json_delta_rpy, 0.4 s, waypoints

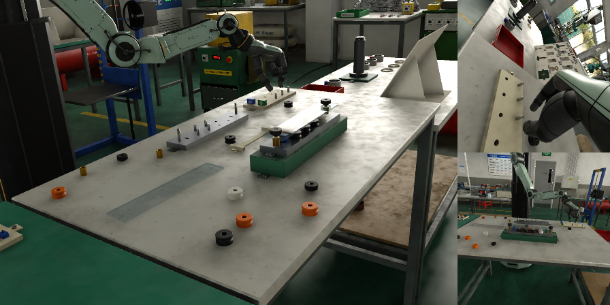R 449 621 60, 35 -3 -93, 34 93 10, 11, tips 19 35 149, 21 78 150, 8 52 90, -13 49 79. Base. Camera 1359 -638 435, -63 69 -37, 75 65 -6

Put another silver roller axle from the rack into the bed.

{"arm": {"position": {"x": 1.0, "y": 1.4, "z": -28.5}, "rotation": {"roll": 0.5, "pitch": -0.1, "yaw": 0.2}, "thumb": {"thumb_x": -0.3, "thumb_y": -0.5, "thumb_z": -0.5}, "index": {"index_x": -0.2, "index_y": 0.9, "index_z": -0.2}, "middle": {"middle_x": -0.1, "middle_y": 0.2, "middle_z": -0.5}, "ring": {"ring_x": 0.0, "ring_y": 0.0, "ring_z": -0.4}}, "base": {"forward": -0.1, "left": 0.0, "turn_left": 0.0}}
